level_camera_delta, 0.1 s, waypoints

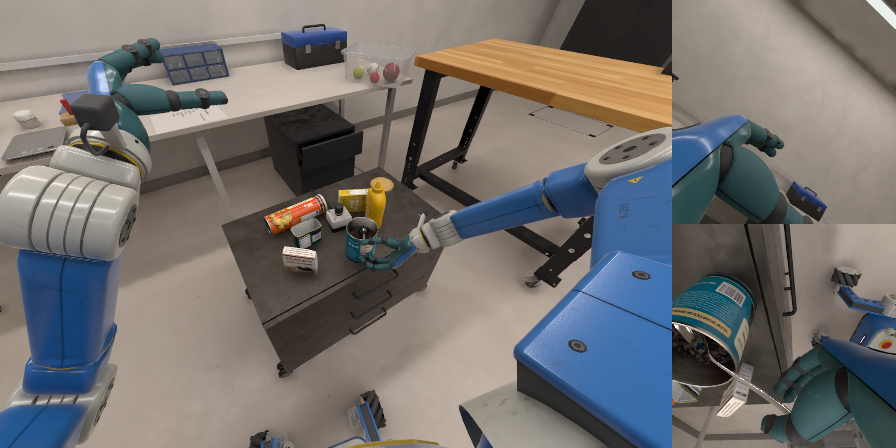R 81 558 443, -97 5 24, -5 93 -36, 26, tips 15 27 124, 21 67 125, 4 68 125. L -200 101 373, 53 -1 85, 79 35 -50, 96, tips 15 12 123, 21 -106 124, 4 -106 125. Base. Head -17 46. Camera 706, 0 72 70, 100 0 0

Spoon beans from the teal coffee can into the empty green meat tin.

R500500500500500500501t500501500i500500500m500499500 L500500500500500500500 B500501500
